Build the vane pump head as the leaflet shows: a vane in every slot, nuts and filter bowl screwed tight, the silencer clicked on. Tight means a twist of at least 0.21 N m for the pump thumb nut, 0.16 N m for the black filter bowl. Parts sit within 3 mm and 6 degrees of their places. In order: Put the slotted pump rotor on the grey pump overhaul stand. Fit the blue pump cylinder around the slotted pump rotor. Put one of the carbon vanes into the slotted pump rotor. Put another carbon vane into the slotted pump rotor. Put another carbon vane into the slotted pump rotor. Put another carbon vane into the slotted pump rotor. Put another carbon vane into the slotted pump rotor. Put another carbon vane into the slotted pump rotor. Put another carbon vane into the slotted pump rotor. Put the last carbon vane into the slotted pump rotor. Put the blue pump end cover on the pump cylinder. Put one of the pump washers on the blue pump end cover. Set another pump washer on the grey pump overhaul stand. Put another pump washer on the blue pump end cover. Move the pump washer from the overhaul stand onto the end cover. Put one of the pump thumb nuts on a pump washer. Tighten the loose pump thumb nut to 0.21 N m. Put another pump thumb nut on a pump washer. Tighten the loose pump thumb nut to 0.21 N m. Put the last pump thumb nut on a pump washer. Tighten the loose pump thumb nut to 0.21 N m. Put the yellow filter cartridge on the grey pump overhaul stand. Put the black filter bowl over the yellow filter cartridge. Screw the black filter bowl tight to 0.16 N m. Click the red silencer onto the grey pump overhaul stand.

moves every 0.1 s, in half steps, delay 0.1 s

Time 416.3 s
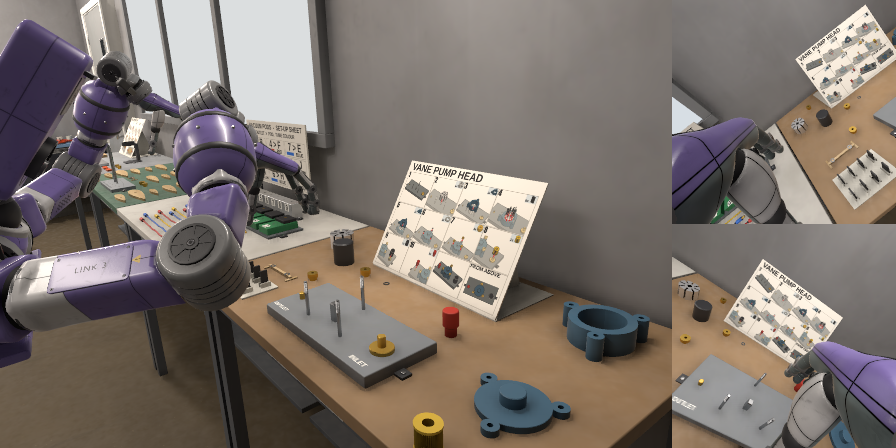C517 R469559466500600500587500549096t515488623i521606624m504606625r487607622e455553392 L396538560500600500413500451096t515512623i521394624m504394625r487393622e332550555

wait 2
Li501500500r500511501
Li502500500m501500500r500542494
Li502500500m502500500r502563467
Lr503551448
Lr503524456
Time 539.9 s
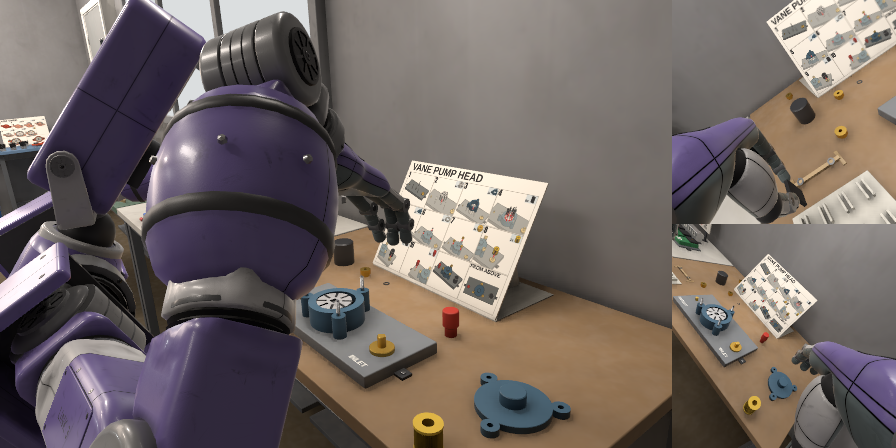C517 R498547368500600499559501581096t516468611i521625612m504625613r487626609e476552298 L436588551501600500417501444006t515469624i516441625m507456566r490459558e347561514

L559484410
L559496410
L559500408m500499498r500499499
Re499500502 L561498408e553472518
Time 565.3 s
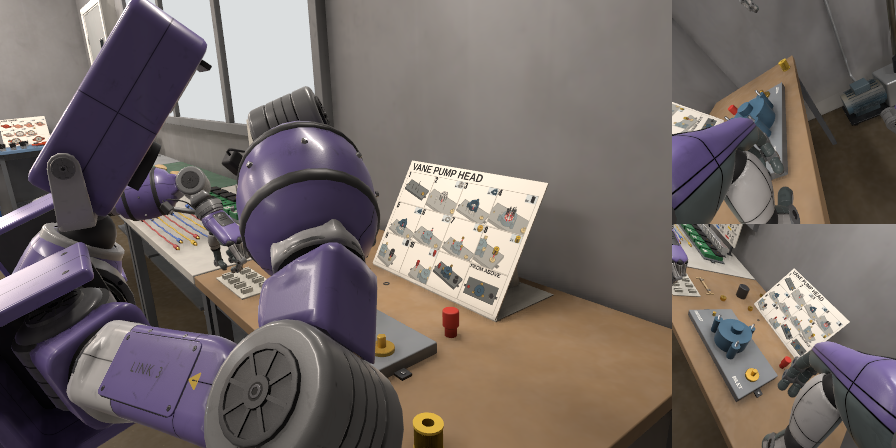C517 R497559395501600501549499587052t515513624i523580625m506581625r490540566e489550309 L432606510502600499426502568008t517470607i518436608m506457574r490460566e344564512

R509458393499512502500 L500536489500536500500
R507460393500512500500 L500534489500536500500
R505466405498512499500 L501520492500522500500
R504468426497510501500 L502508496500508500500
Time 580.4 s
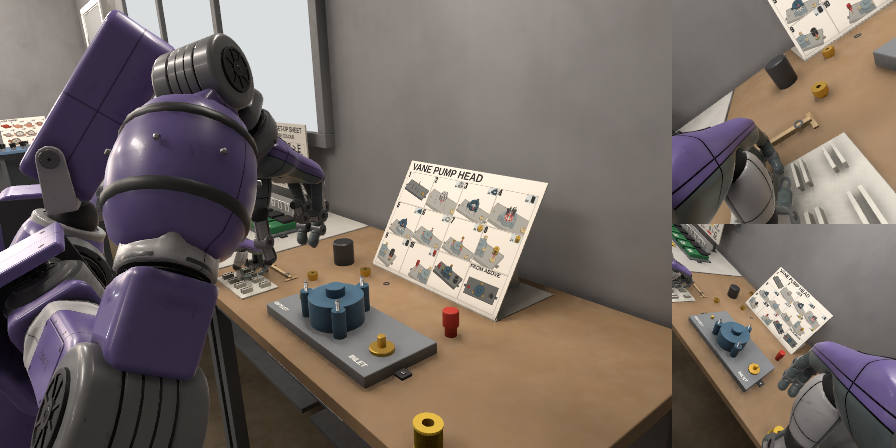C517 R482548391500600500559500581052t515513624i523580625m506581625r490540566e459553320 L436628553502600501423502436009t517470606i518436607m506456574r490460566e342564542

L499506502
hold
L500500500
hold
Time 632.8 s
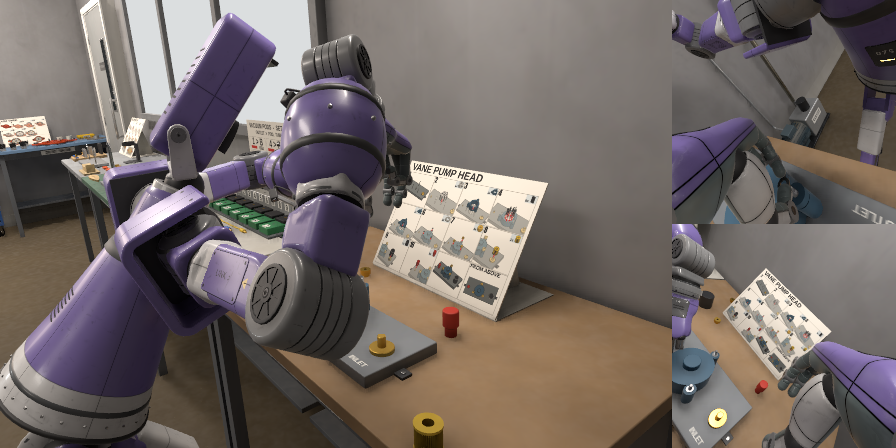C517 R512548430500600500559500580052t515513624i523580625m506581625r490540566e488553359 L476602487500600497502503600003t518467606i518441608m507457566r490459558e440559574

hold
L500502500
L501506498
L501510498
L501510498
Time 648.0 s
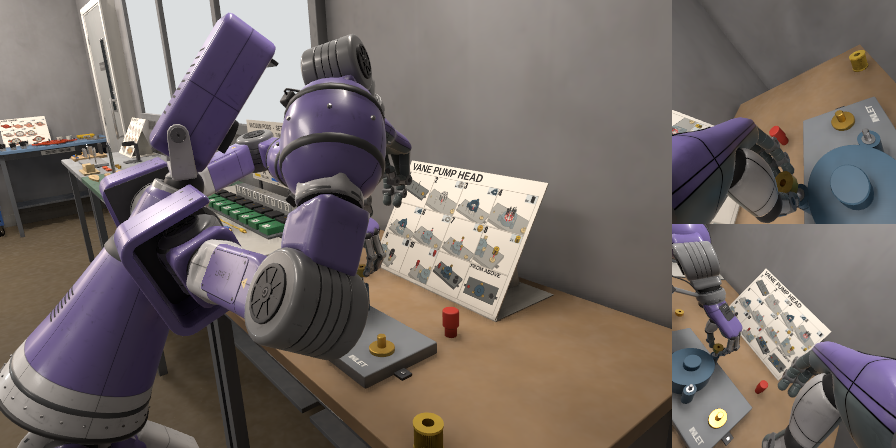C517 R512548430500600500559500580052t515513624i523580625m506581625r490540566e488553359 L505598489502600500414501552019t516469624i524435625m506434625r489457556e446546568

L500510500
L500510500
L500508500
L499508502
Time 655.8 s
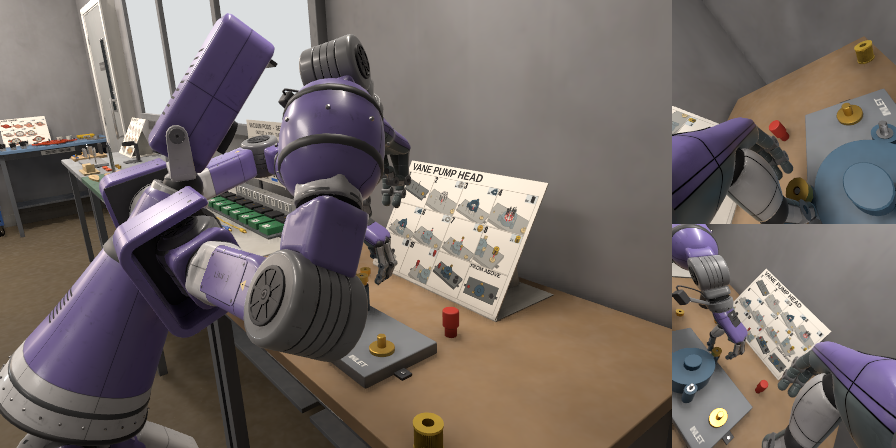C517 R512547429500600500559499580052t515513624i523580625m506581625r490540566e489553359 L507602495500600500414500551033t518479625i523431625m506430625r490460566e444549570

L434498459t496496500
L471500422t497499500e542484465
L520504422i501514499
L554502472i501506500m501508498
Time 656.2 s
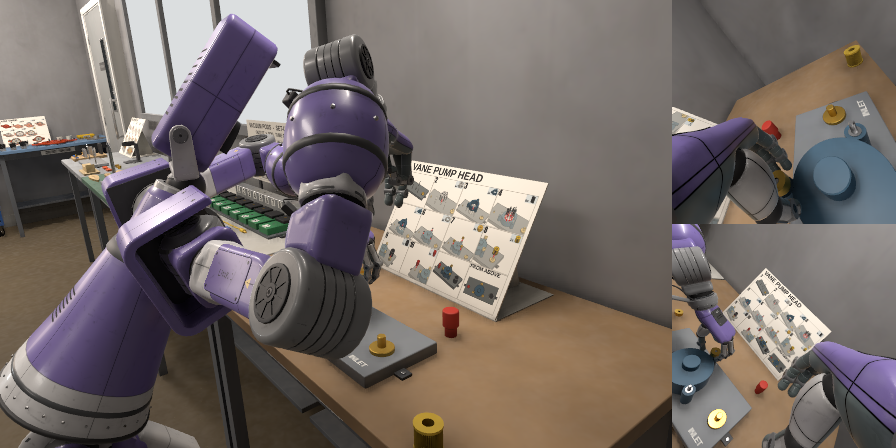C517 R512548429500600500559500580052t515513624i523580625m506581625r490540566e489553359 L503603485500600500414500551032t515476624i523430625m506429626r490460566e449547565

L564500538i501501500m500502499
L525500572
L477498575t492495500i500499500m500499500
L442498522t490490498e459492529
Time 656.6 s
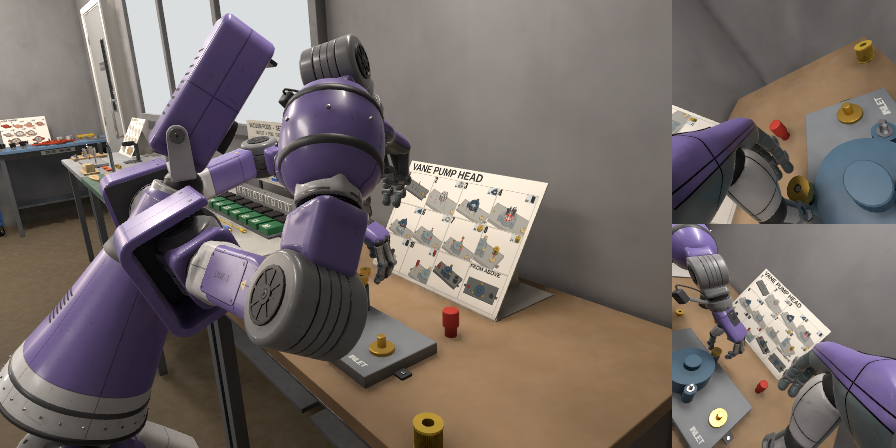C517 R512548430500600500559500580052t515513624i523580625m506581625r490540566e489553359 L507602495500600500414500551033t517479625i524431625m506431625r490460566e444550570

L433498456t497497499e499482497
L469498421
L518500423t500501500i500513498
L556498479i500504499m501508498
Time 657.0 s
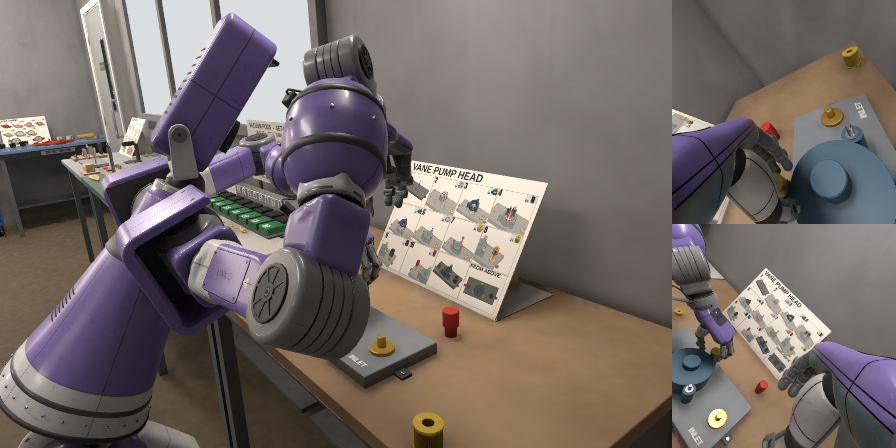C517 R512548429500600500559500580052t515513624i523580625m506581625r490540566e488553359 L503602484500600500414500551031t515475624i524430625m506428625r490460566e449547565

L563498547i500501500m500502500
L533498569i500499500
L500500556t492496500e465500529
L477504515t488489499i500499500
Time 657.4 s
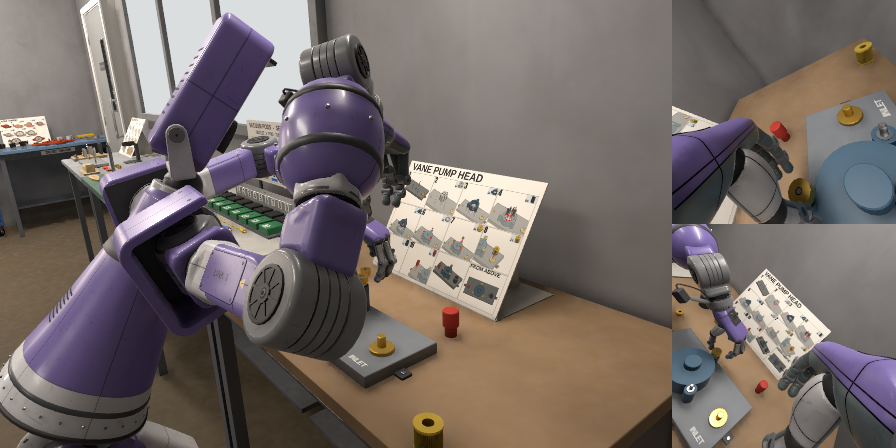C517 R512547430500600500559499580052t515513624i523580625m506581625r490540566e488553359 L509602493500600500414500551033t517479624i524431625m506430625r490460566e446549568

L472508478t497497500
L479508472
L491504486t501501500
hold
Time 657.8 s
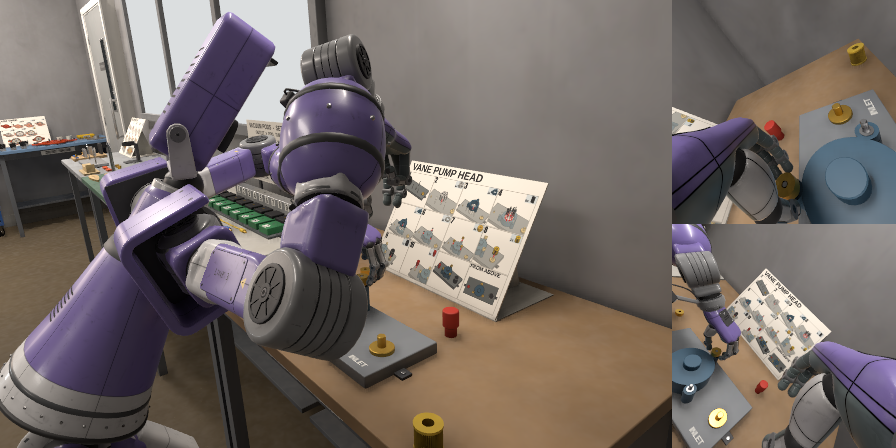C517 R512548429500600500559500580052t515513624i523580625m506581625r490540566e488553359 L505603489500600500414500552031t514476624i524430625m506430625r490460566e447549568

L500500500
Lm500501500
Lt500495500i500504500m500505500
hold
Li500504500m500505500
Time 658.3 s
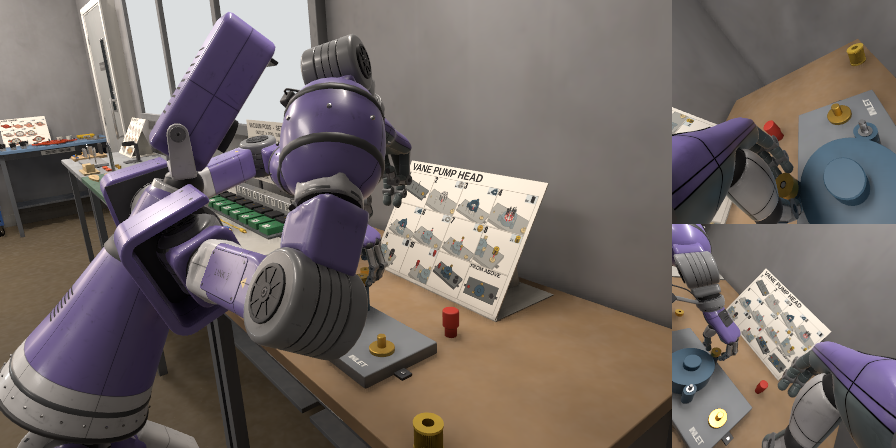C517 R512548430500600500559500580052t515513624i523580625m506581625r490540566e488553359 L505603489500600500414500552025t515473624i524433625m506434626r490460566e447549568

Lt500496500i500504500
Lt500501500i500504500m500500499
Li500504500
Lt500498499i499500500m500502499
Lt501484496i499506498m500509498r500500498
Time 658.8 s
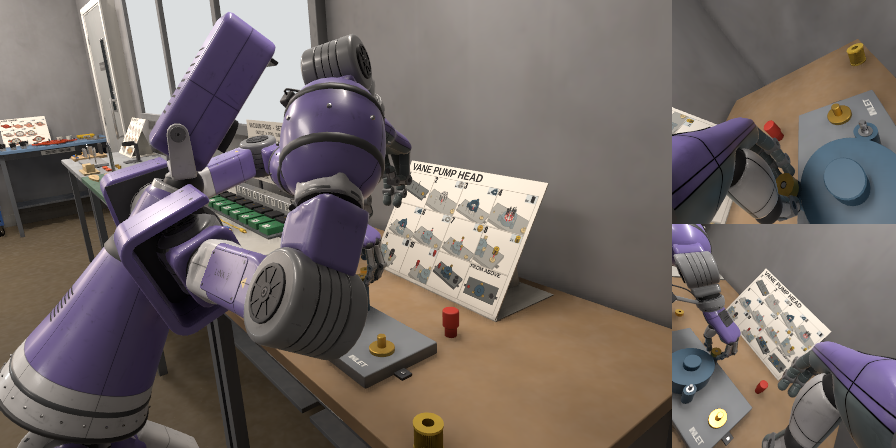C517 R512548429500600500559500580052t515513624i523580625m506581625r490540566e488553359 L505603489500600500414500552023t515473624i524436626m506434625r490460566e447549568

Lt502474491i498511496m500514495r500500497
Lt502474491i498512496
Li498512496m499514494r500500497
Lt502475491r500500497
Lt502474490i498513496
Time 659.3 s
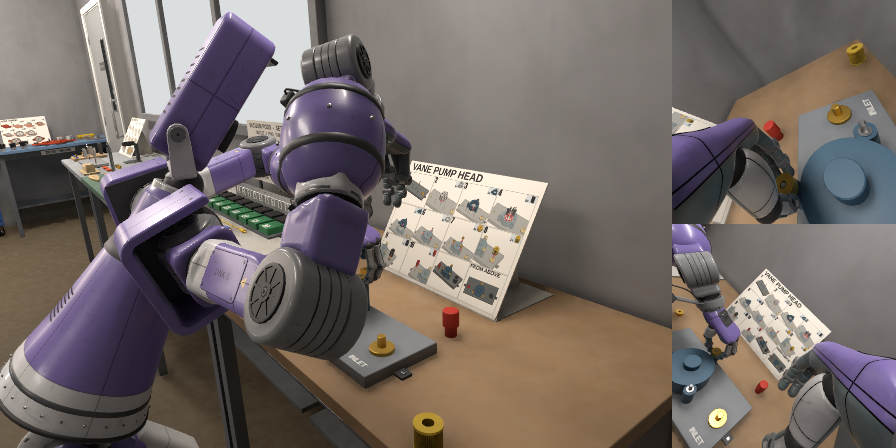C517 R512548429500600500559500580052t515513624i523580625m506581625r490540566e488553359 L505603489500600500414500552018t515470624i523438625m506436625r490460562e447549568

L502500501500512500500t503473490m500515494r500500497
L502498501500530500500t503472489i498513495
L502498501500544500500t502470488i498514495m500515493r500499497
L500498500500548500500t501468486i498515494m499516492
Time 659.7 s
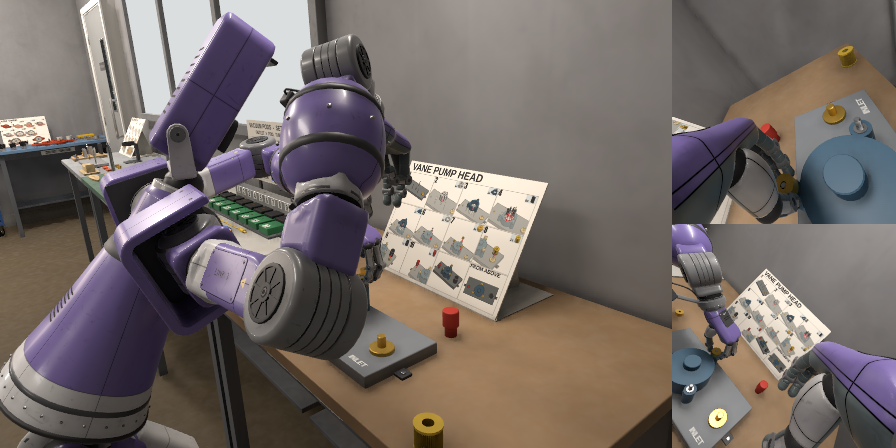C517 R512548430500600500559500580052t515513624i523580625m506581625r490540566e488553359 L505603489500600500423500563018t517470624i523438625m506437625r490460559e446550568

L500498500500548500500r500499498
L500498500500548500500t500466485i498516494m500516492r500499498
L500498500500548500500
L500498500500548500500t498467485r500499499e514520491
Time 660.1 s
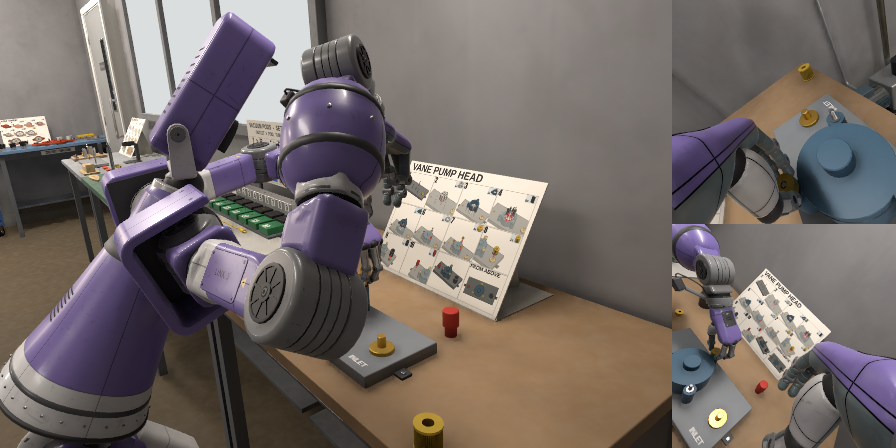C517 R512548430500600500559500580052t515513624i523580625m506581625r490540566e488553359 L505603489500600500448500586017t518469624i523437625m506437625r490458556e447555568

L501498498500550500500
L501498498501550498500
L501498498501548498500
L501498498502548501500e527512474
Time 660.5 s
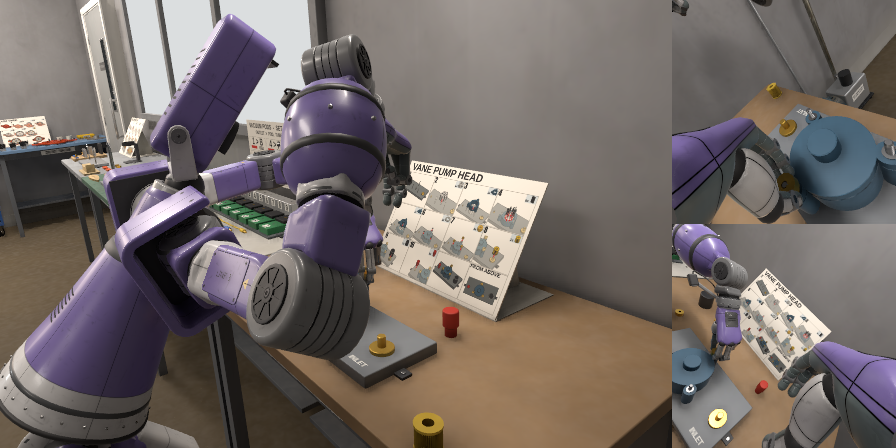C517 R512547430500600500559500580052t515513624i523580625m506581625r490540566e489553359 L505603489501600500481500598017t520470624i523437625m507438625r490457556e452559565

L501498498502540501500t495467485
L498498499500528500500
L498498499500522500500t492466485
L498498499500518500500
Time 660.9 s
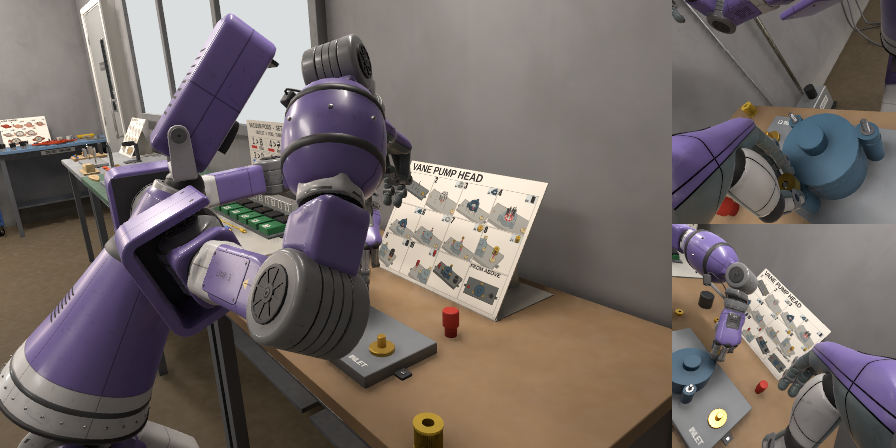C517 R512548430500600500559500580052t515513624i523580625m506581625r490540566e489553359 L505603489501600500506500600017t522470624i523437625m507439624r490457556e455561561

L498498499500518500500t491466485m499514494
L498498499500518500500
L498498499500518500500t490466485
L500500500500500500500t489466484
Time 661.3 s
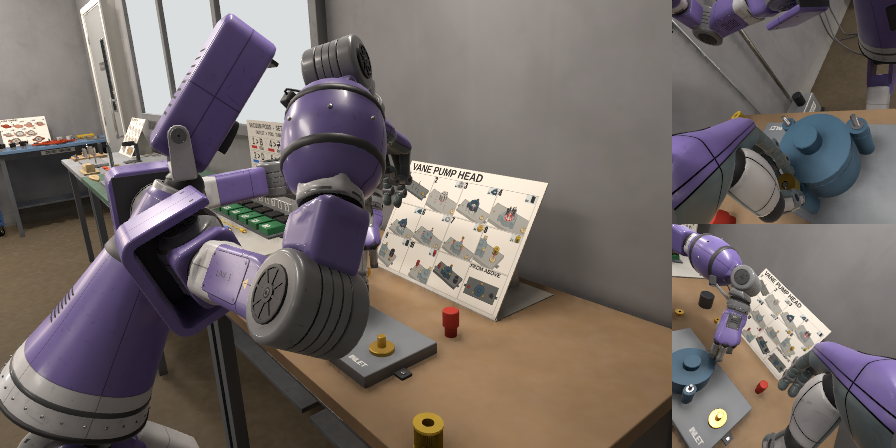C517 R512548430500600500559500580052t515513624i523580625m506581625r490540566e489553359 L505603489501600500518500598016t522469624i523437625m506439625r490457556e457562559

hold
Lt488466484m500514493
hold
hold
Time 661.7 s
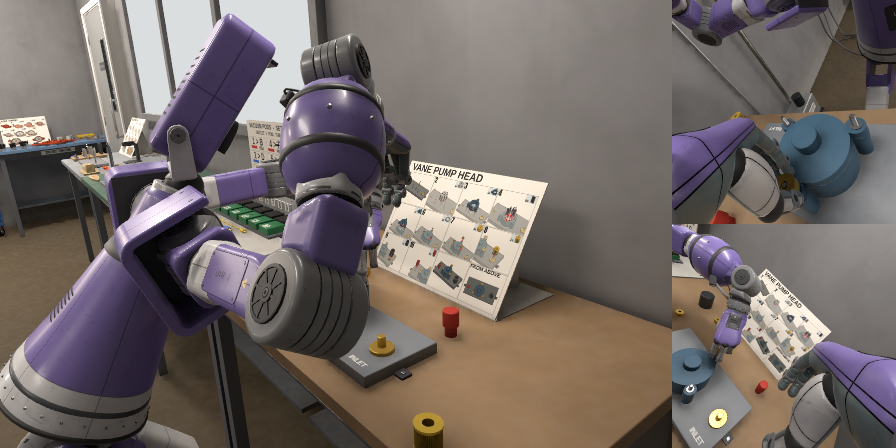C517 R512548430500600500559500580052t515513624i523580625m506581625r490540566e489553359 L505603489500600500516500599017t520470624i523437625m506438625r490457556e456562560

Lt493469487i499514495m499513494
Lt495486496i500507498m500506498
Lt500501500i499500500m501500500
Li499499500m501499500
Lt499501500i499498500m500498500
Lt498501500i500498500m500498500
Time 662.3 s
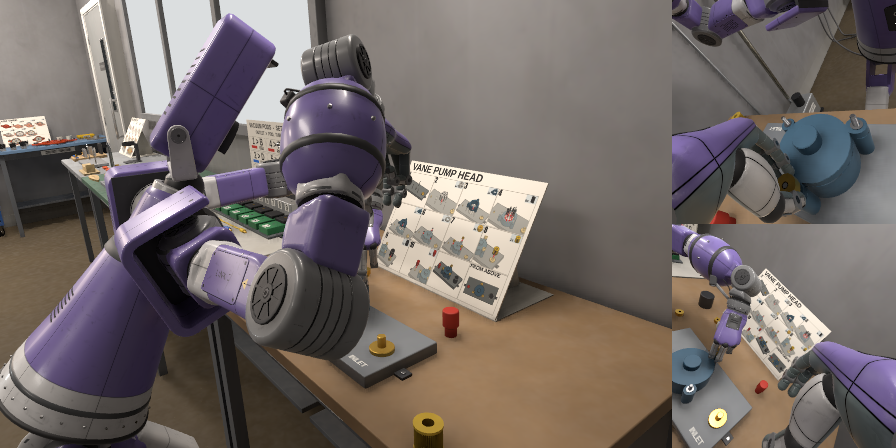C517 R512548429500600500559500580052t515513624i523580625m506581625r490540566e489553359 L505603489500600500516500599021t522472624i523435625m506437625r490457556e457562559

Lt498503500i500496500m500496500
Lt496510500i500491500m500489500r500502504
Lt494510500i500493500m500491500r500503506
Lt495506500r500502508
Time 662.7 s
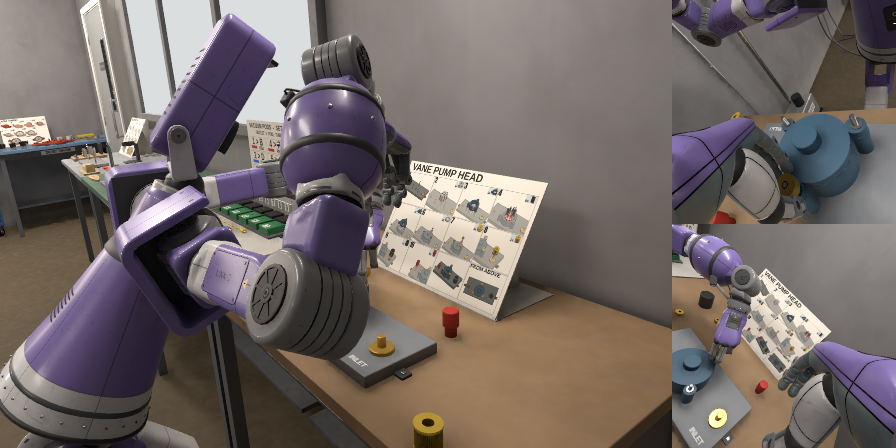C517 R512548430500600500559500580052t515513624i523580625m506581625r490540566e489553359 L505603489500600500516500599037t518480625i523428625m506427625r490459559e457562559

Lt497501500
Lr500500504
Lt500499500
L500486500t500499500
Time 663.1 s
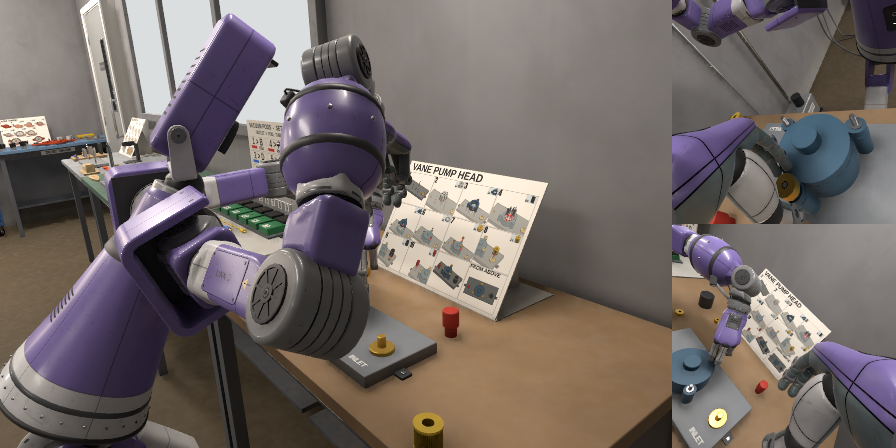C517 R512548430500600500559500580052t515513624i523580625m506581625r490540566e489553359 L505603489500600500516500599040t515481625i523427625m506426625r490460565e457562559

L497468501
L499460519500490500500
L501462546500476500500
L504472571500466500500r500500501e452478546
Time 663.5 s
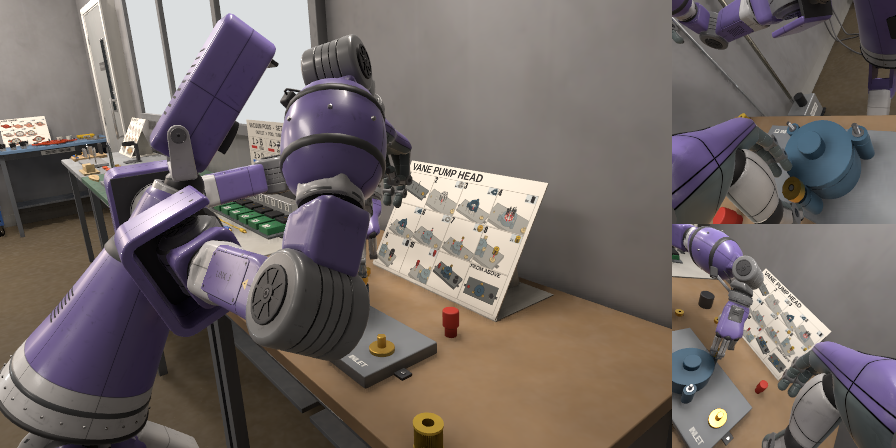C517 R512548429500600500559499580052t515513624i523580625m506581625r490540566e489553359 L505596494500600500508500600039t515480625i523427625m506426625r490460565e454559562

L504484581500462500500
L505490586500462500500
L506492582500462500500
L507494580500462500500
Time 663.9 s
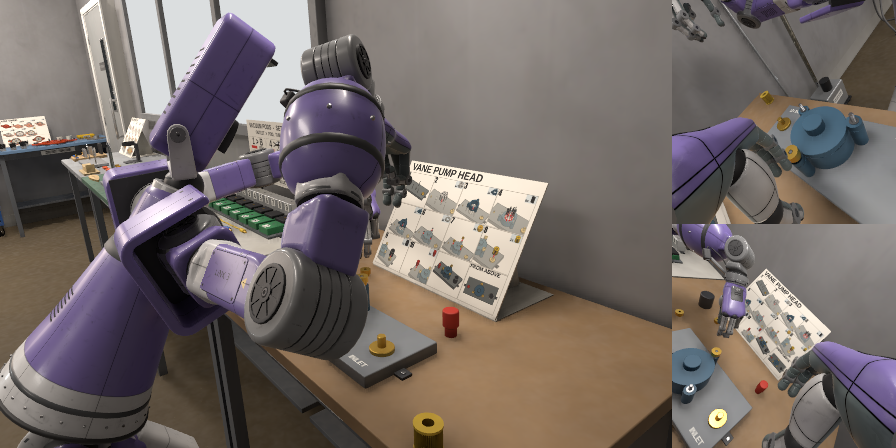C517 R512548430500600500559500580052t515513624i523580625m506581625r490540566e488553359 L506593511501600500481500598039t515480625i523427625m506426625r490460566e442557572

L507498580500462500500
L506502584500460500500e448492529
L503506585500460500500
L504512583500462500500
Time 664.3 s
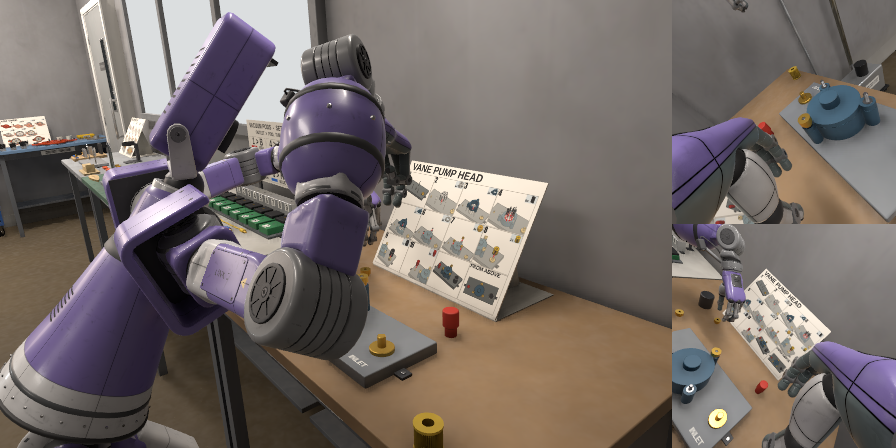C517 R512547430500600500559499580052t515513624i523580625m506581625r490540566e488553359 L507593528500600500454500589039t515480625i523427625m506426625r490460566e431556578

L504524583502462501500
L506538573502462501500
L505554562500462500500
L504568545500462500500
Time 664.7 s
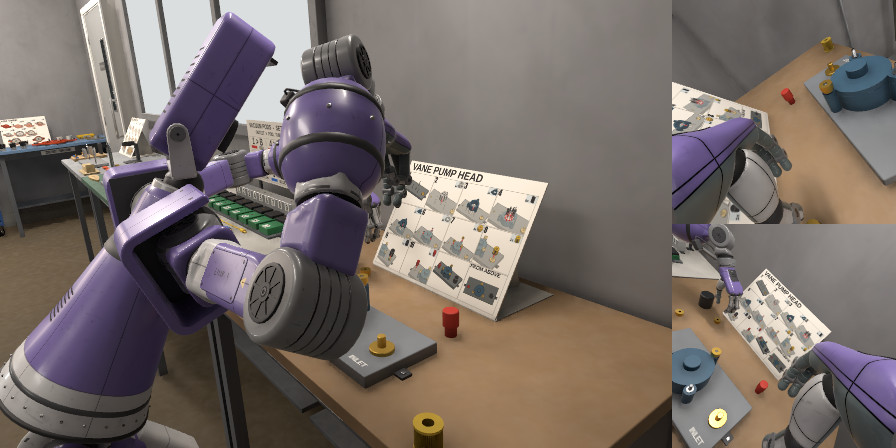C517 R512548430500600500559500580052t515513624i523580625m506581625r490540566e488553359 L508600544500600500431500572039t515480625i523427625m506426625r490460566e423559582

L503576531500462500500e470518510
L501574513501468498500e483514506
L500564506501476498500
L498542499500486500500
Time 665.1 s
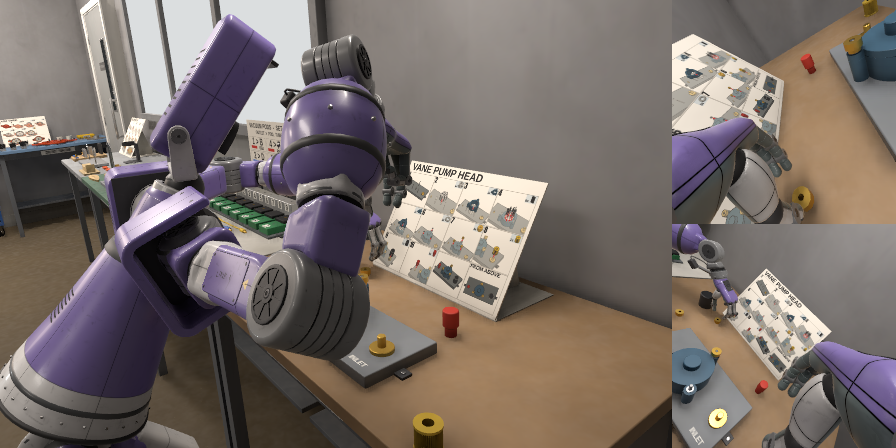C517 R512548430500600500559500580052t515513624i523580625m506581625r490540566e489553359 L509616548500600500416500554039t515480625i523427625m506426625r490460566e419563583

hold
hold
L500500500
Lt500501500i501499500m500499500
L502510501i501498500
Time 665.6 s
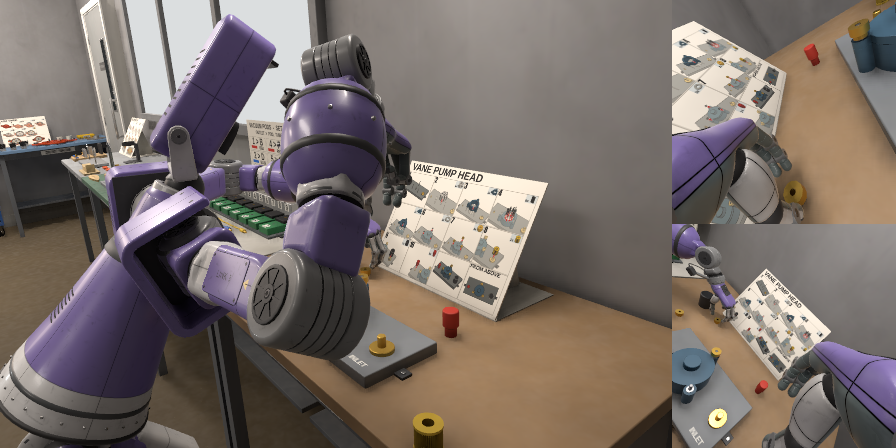C517 R512548430500600500559500580052t515513624i523580625m506581625r490540566e489553359 L509618548500600500415500552039t515481625i523427625m506426625r490460566e419564583

L503522503501500498500
L503528503i500499500
L501526503
L500516500
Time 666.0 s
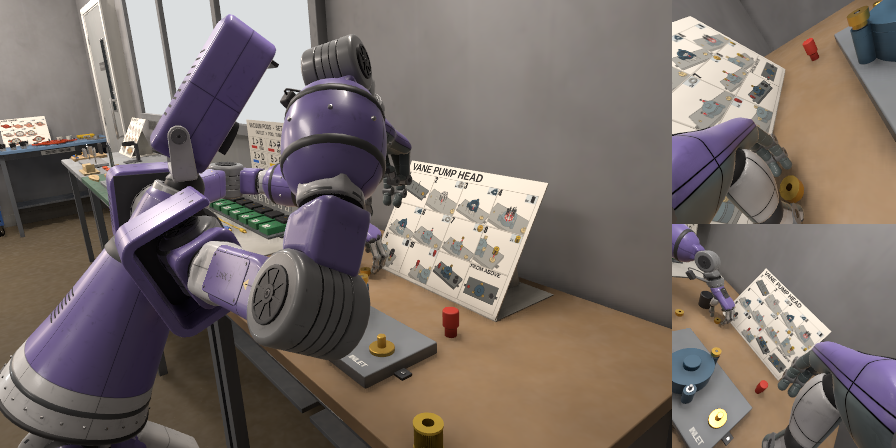C517 R512548430500600500559500580052t515513624i523580625m506581625r490540566e489553359 L509623549500600500415500552041t515481625i524425625m506425625r490460566e419566583

L500506500
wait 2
Lt500496500i500504500m500504500
Lt500494500i500505500m500505500
Li500505500m500505500
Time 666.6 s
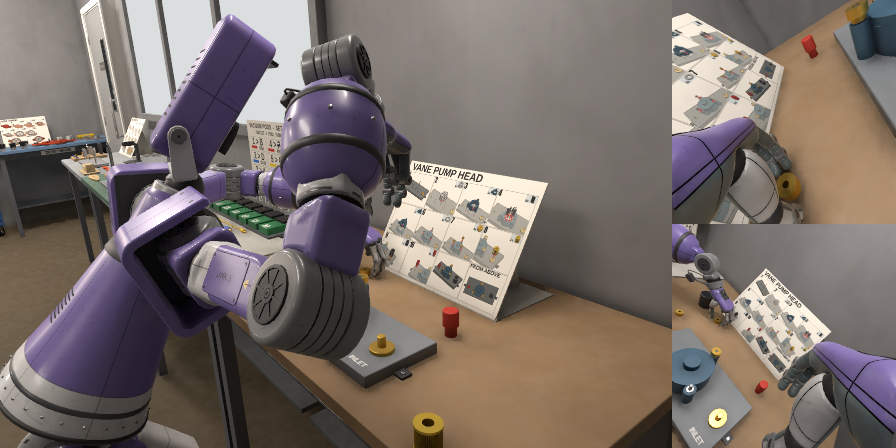C517 R512548430500600500559500580052t515513624i523580625m506581625r490540566e489553359 L509623549501600500415500552038t515479625i524427625m506427625r490460566e419567583

Lt500495500i500505500m500505500
Lt499496500i500505500m500505500
Lt499496500i500505500m500505500
Lt500495500i500505500m500505500
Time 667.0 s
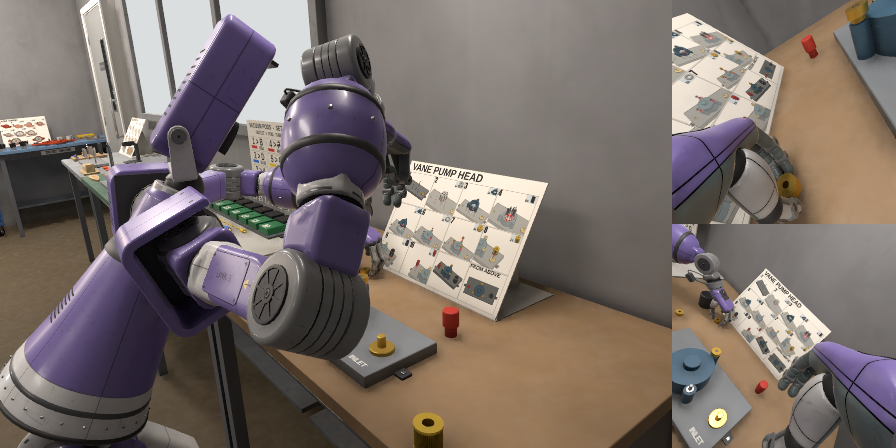C517 R512548430500600500559500580052t515513624i523580625m506581625r490540566e489553359 L509623549501600500415500552025t515474625i524433625m506433625r490460566e419567583

Lt500499500i500506500m500505500
Lt500497499i500502499m500501499
Lt501490497i499504498m500504498r500499498
Lt502482495i499505498m500505497r500500497
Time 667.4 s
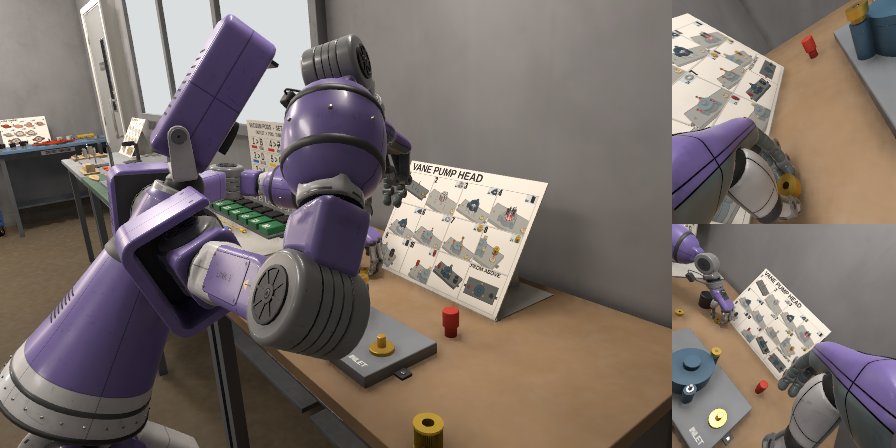C517 R512548430500600500559500580052t515513624i523580625m506581625r490540566e489553359 L509623549501600500415500552022t515473625i524436625m506436625r490460566e419567583

Lt502482495i498507498m500507497r500500497
L500494500500498500500i498508498m499508497r500500497
L500478500500494500500t501484495i498509497r500500497
L499462504500488500500r500500497
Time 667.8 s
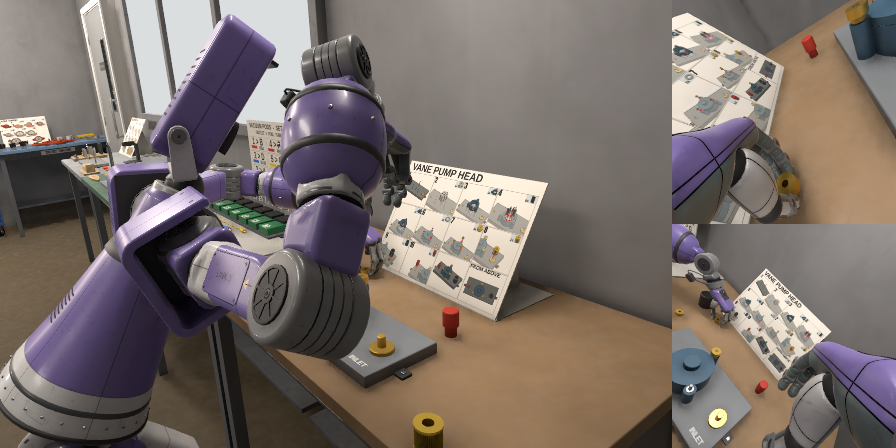C517 R512548430500600500559500580052t515513624i523580625m506581625r490540566e489553359 L509623549500600500414500551020t515470624i524436625m506436625r490460562e418566583

L497456512500476500500r500500497
L495458517500466500500
L492460520500462500500r500499497e479472505
L489462522500462500500e481472503
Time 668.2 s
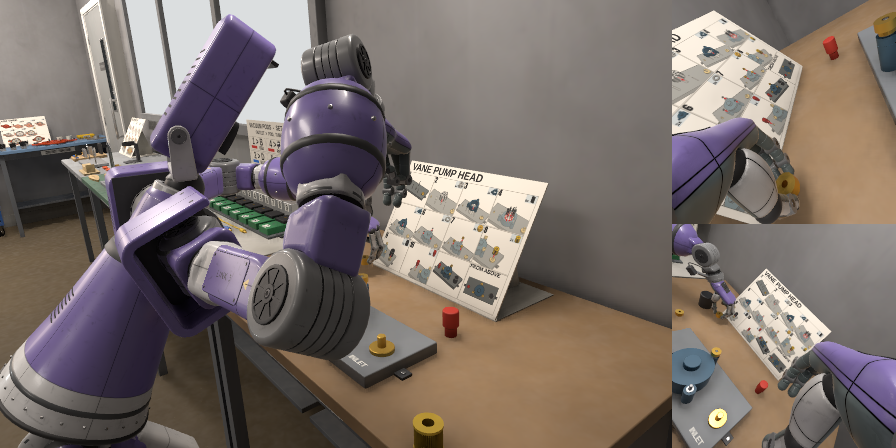C517 R512548430500600500559500580052t515513624i523580625m506581625r490540566e489553359 L508614551500600500406500534019t515470624i523436625m505436625r490460559e415561584

L489464522500462500500
L489468523500460500500r500499499
L488466525500460500500
L486470525502462501500
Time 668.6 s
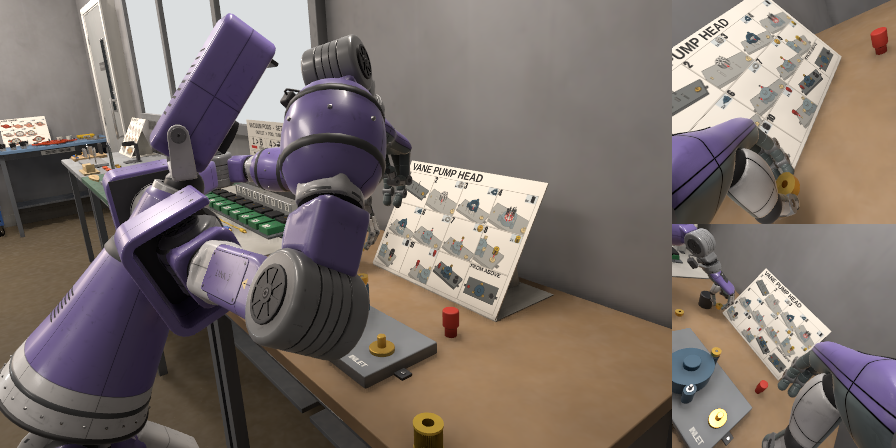C517 R512548430500600500559500580052t515513624i523580625m506581625r490540566e489553359 L506607556501600500400501506019t515470624i523436625m505436625r490458557e411557585

L484470524500462500500t501484495r500499499
L485470526500462500500
L485470528499462502500
L484472530499462502500
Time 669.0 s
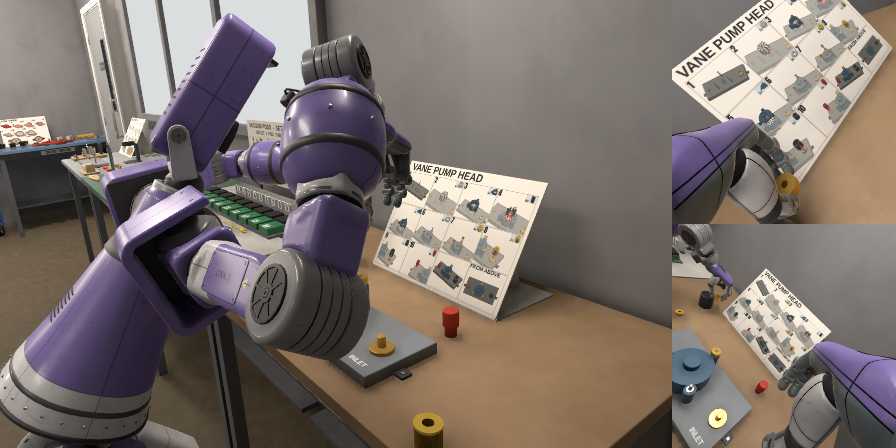C517 R512548430500600500559500580052t515513624i523580625m506581625r490540566e489553359 L503600562500600501402501478019t515470624i523436625m505436625r490457556e409555585

L482470529500462500500e493480497
L483470528502462501500
L485472528502462501500
L489474528500462500500
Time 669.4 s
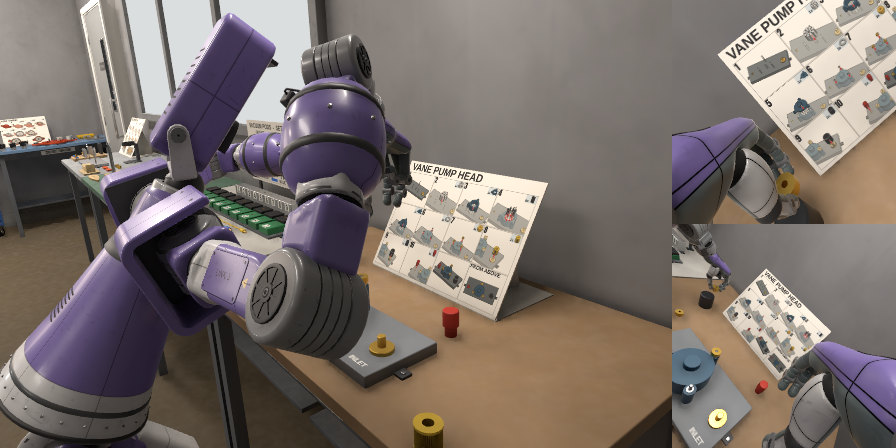C517 R512547430500600500559500580052t515513624i523580625m506581625r490540566e488553359 L499594568500600500412500452019t515470624i523436625m505436625r490457556e407552585

L486474529500462500500
L489476523500468500500
L492486514502482501500
hold
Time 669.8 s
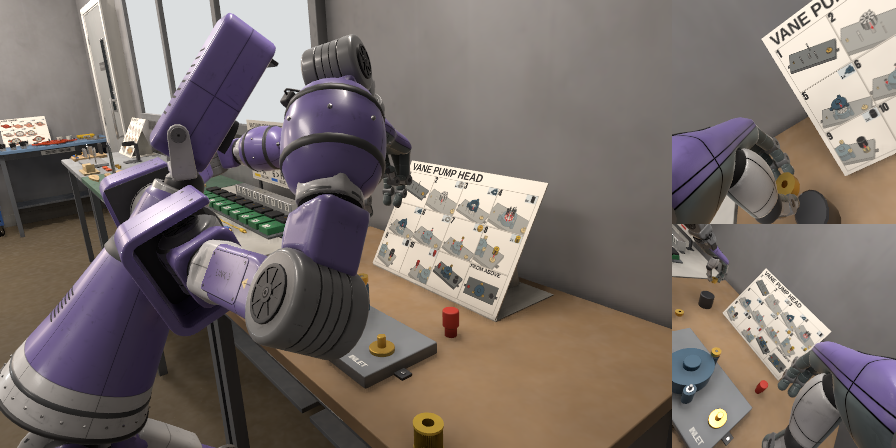C517 R512548430500600500559500580052t515513624i523580625m506581625r490540566e488553359 L497589573500600500427500432019t515470624i523436625m505436625r490457556e408550584

L500500500
hold
hold
B498497500
B494493500
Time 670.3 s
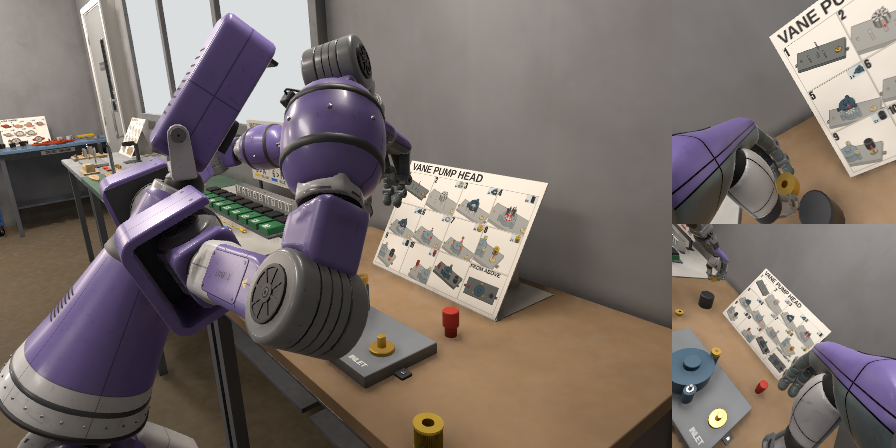C517 R512548430500600500559500580052t515513624i523580625m506581625r490540566e488553359 L497589573500600501427500431019t515470624i523436625m505436625r490457556e408550584

B489488500
B485483500
B482479501
B479475501
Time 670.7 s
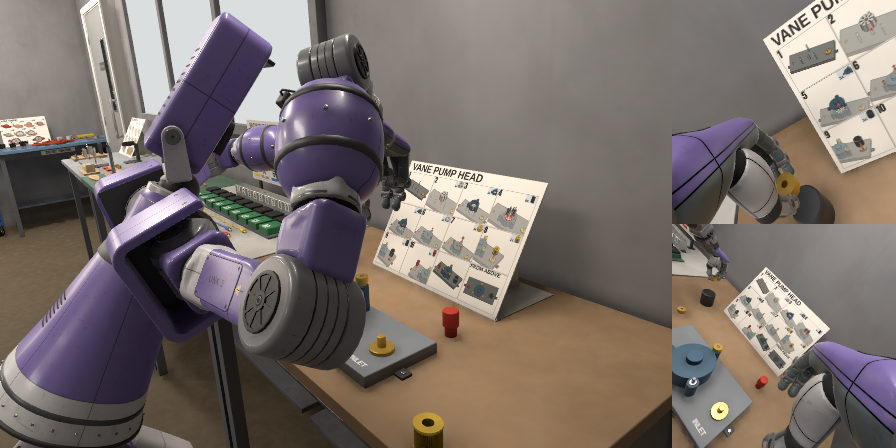C517 R511547423500600500559500580052t515513624i523580625m506581625r490540566e487553350 L495589566500600501427500431019t515470624i523436625m505436625r490457556e406550576

B476472501
B474470500
B471466500
B469464500
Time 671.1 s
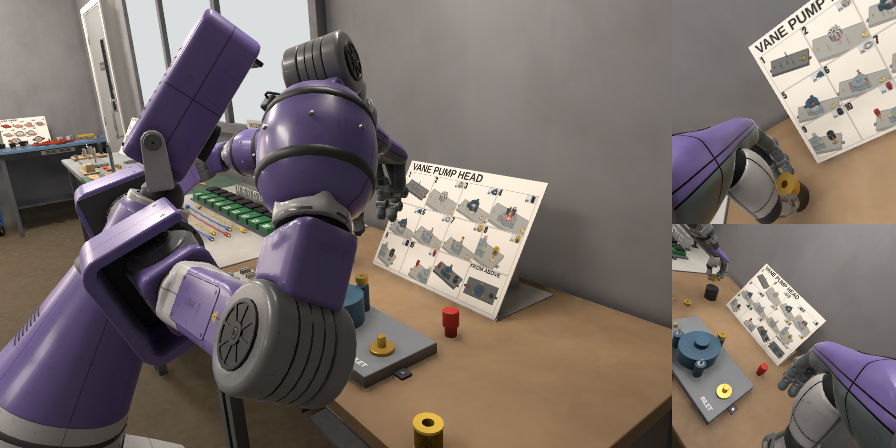C517 R507548407500600500559500581052t515513624i523580625m506581625r490540566e483553334 L491589551500600501427500431019t515470624i523436625m505436625r490457556e403550559

B467463501
B467462501
B467461501
B466460501
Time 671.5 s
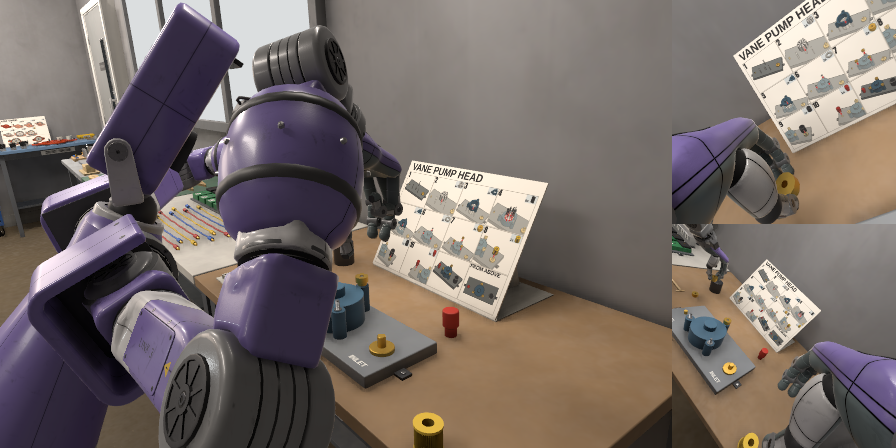C517 R503547387500600500559500581052t515513624i523580625m506581625r490540566e479553314 L487589531500600501427501431019t515470624i523436625m505436625r490457556e398550539

B466461501
Lt500484496m501509497 B468464500
B470466500
B472467501
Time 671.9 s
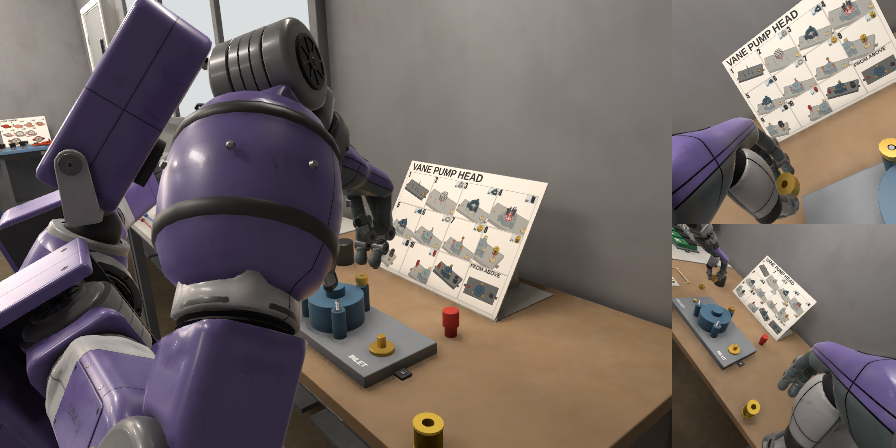C517 R498548366500600500559499581052t515513624i523580625m506581625r490540566e475553293 L482589510500600501428501431020t514471624i523436625m506436625r490457556e393550518

B474469501
B477472500
B479476500
Lt502483494i499507498m499509496 B483481501
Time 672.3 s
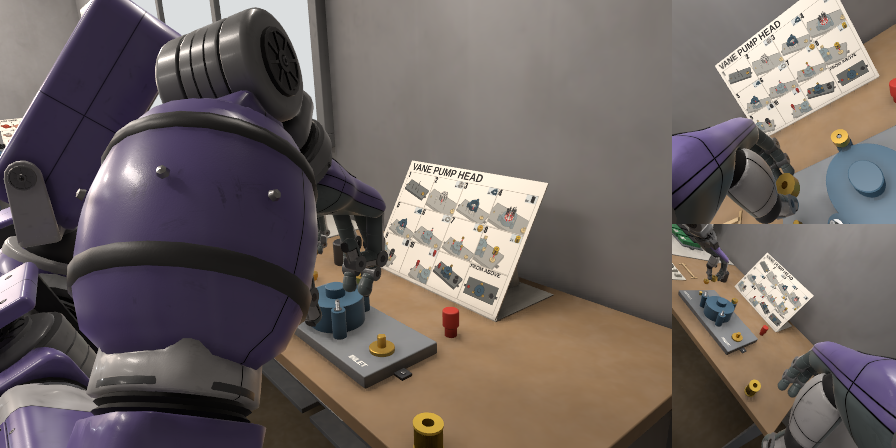C517 R495548350500600500559499581052t515513624i523580625m506581625r490540566e472553278 L479589494500600501428501431020t513471625i524437625m507436625r490457556e390550503

B487485501
B491489500
B494493500
hold
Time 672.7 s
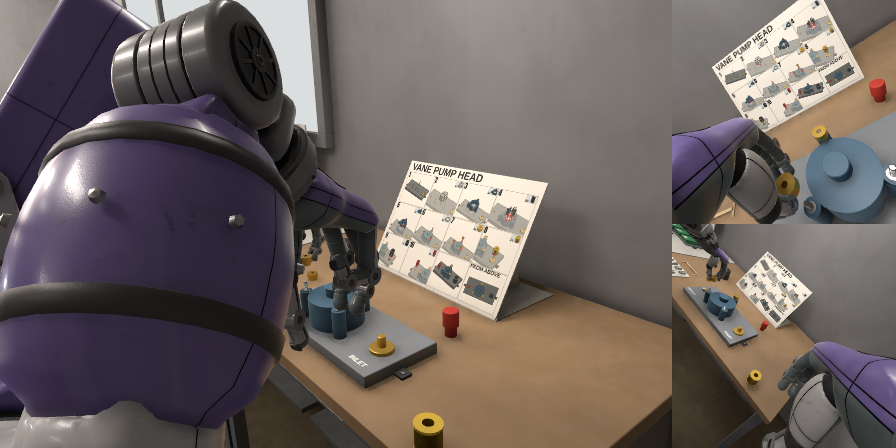C517 R494548343500600500559499581052t515513624i523580625m506581625r490540566e470553272 L477589486500600501428501431019t514471624i524436625m506436625r490457556e388550496

hold
hold
Lt503484495i499508498
hold
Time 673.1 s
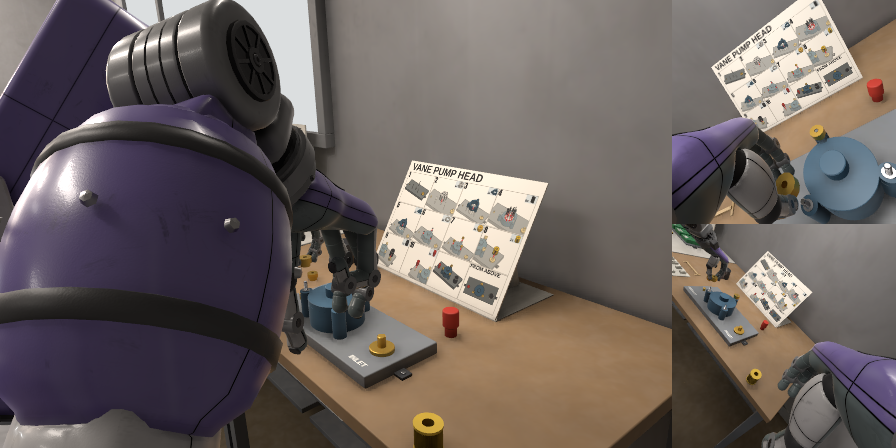C517 R494548343500600500559500581052t515513624i523580625m506581625r490540566e470553272 L477589486500600501428500431019t514471624i524436625m506436625r490457556e388550496

hold
hold
L494512504
L491526507
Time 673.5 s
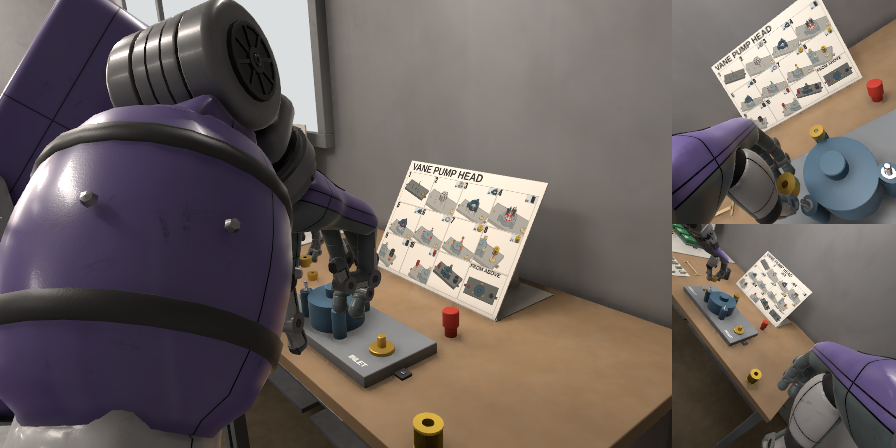C517 R494548342500600500559500581052t515513624i523580625m506581625r490540566e470553272 L477589486500600501428501431019t515471624i524437625m506436625r490457556e388550496

L491536505
L497536503
L500524500
L500510500
